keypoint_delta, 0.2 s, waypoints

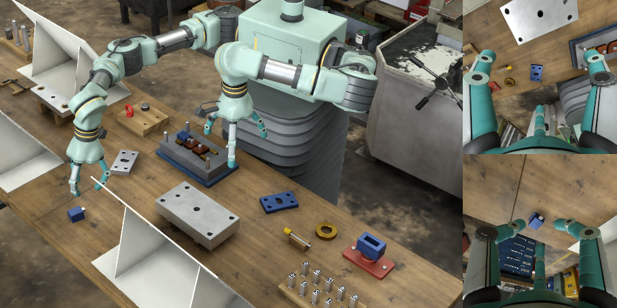R -385 1148 1286, -15 98 -14, 66 0 -75, 54, tips 0 -35 147, 30 18 147, -30 18 147. L 14 993 1276, 0 100 0, -82 0 57, 142, tips 0 82 147, 71 -41 147, -71 -41 147. Camera 1243, 0 63 78, 100 -1 0

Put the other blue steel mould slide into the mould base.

R493508490502500508482494483t500500500i500500500m500500500 L500500500
